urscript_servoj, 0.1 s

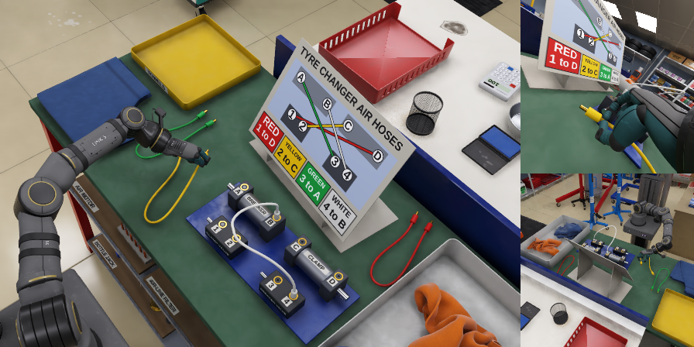R joints 108 -76 111 61 6 67 107, 576 223 70, 38 -21 -90, 34 -88 34, 0, tips 15 30 91, 16 44 92, 5 38 53. Torso joints 532. Base. Camera 36 -594 1315, 41 45 -80, 77 -63 4
servoj([1.8901, -1.3261, 1.9410, 1.0575, 0.1082, 1.1721, 1.8643])
rq_move(255)
set_thumb([0.015, 0.030, 0.091])
set_index([0.016, 0.044, 0.092])
set_middle([0.005, 0.038, 0.053])
set_torso([0.532])
set_base([0.000, 0.000, 0.0000])

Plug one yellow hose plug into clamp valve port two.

servoj([1.8805, -1.3283, 1.9404, 1.0611, -0.0203, 1.2428, 1.8709])
rq_move(253)
set_thumb([0.015, 0.037, 0.088])
set_index([0.018, 0.037, 0.088])
set_torso([0.530])
